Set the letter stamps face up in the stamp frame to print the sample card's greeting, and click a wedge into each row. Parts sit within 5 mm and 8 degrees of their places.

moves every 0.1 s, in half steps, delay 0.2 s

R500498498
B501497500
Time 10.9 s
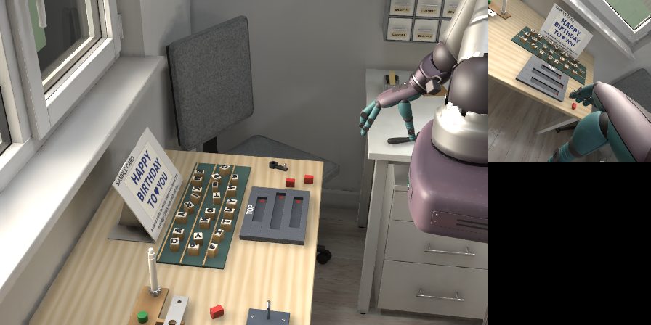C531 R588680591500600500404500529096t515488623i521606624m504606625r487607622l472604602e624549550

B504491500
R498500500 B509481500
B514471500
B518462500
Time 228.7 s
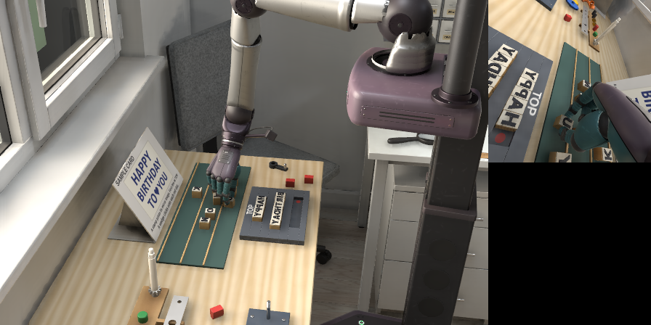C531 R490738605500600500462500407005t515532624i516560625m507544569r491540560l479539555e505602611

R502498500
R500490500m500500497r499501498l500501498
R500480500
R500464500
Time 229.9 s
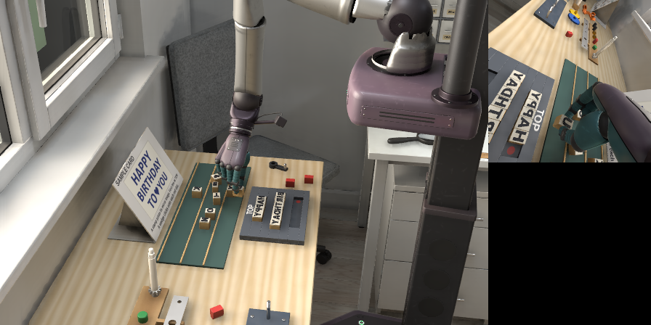C531 R500726599500600500468500405006t515532624i516560625m507545563r490542556l478542551e505588609

R614496439500478500500e505500509
R613498436500478500500
R608500438498480500500
R597510444498484498500
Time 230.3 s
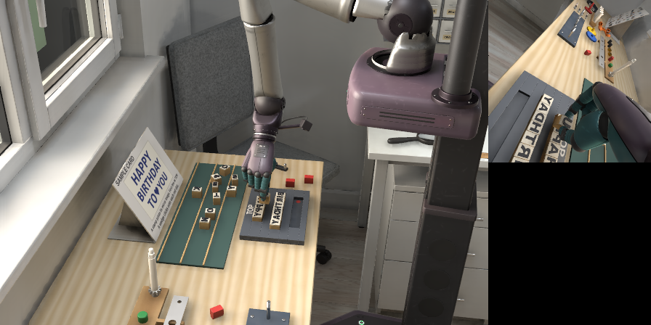C531 R517725589499600500478500402006t515532624i516560625m507545563r490542556l478542551e506588610

R582522451
R556538467
R534548481
R515546493
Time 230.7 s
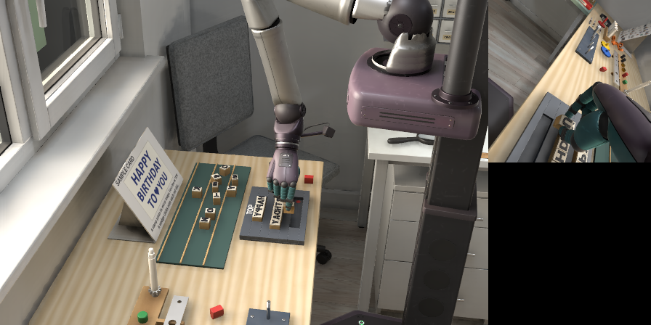C531 R531728581500600500485500401006t515532624i516560625m507545563r490542556l478542551e506593611

R506538499
R504524501
R502512502
hold
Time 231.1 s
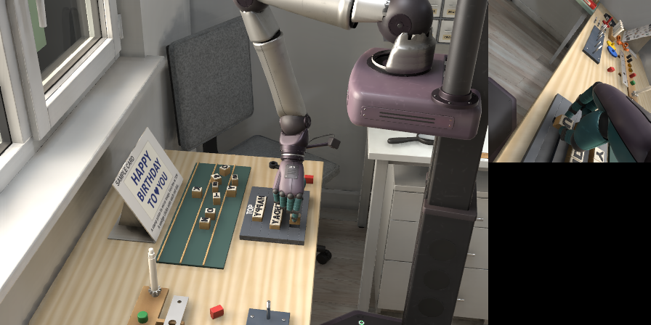C531 R532735580501600500485500401006t515532624i516560625m507545563r490542556l478542551e505600612

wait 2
R502500500500502502500
hold
R502502500
R502504500500502500500
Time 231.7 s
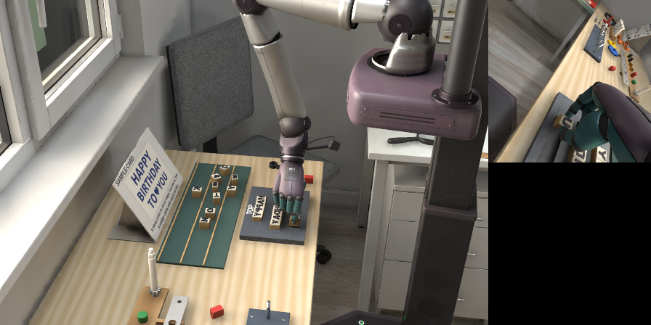C531 R532735581500600500485500401006t515532624i516560625m507545563r490542556l478542551e505601612

R502508500
R502508498
R500510498
R500510498
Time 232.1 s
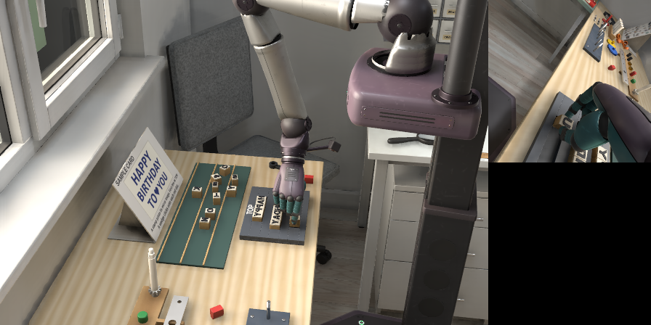C531 R532736581500600500484500401006t515532624i516560625m507545563r490542556l478542551e506602613

R500508498
R500506498
hold
R502502500
